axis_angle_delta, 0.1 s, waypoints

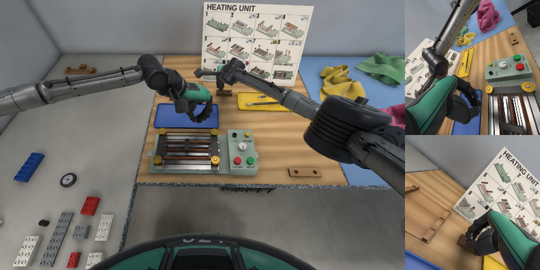R 704 -77 844, 18 0 -98, 98 -1 18, 0, tips 15 38 124, 24 51 125, 6 53 125, -10 40 60, -21 40 54. L 477 9 916, 0 0 -100, -49 87 0, 14, tips 15 -31 124, 24 -59 125, 6 -60 125, -10 -43 56, -22 -41 51. Base. Head 0 52. Camera 99 0 1363, 57 0 -82, 0 -100 0

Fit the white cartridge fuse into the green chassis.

right position: 0.0 0.0 0.8; rotation: -0.87 0.45 -0.21 0.5; thumb: 0.1 0.9 -0.3; index: -0.2 -0.5 -0.2; middle: 0.1 -0.4 -0.2; ring: 0.0 0.1 -0.3; little: 0.0 0.1 -0.2
left position: 0.0 0.0 0.0; rotation: 0.31 -0.92 0.24 0.4; gripper: 0.1; thumb: 0.1 -1.6 -0.5; index: -0.1 0.6 -0.2; middle: 0.0 0.8 -0.3; ring: 0.0 0.1 0.0; little: 0.0 0.0 0.0
base: 0.0 0.0 0.0
head: 0.0 -0.4
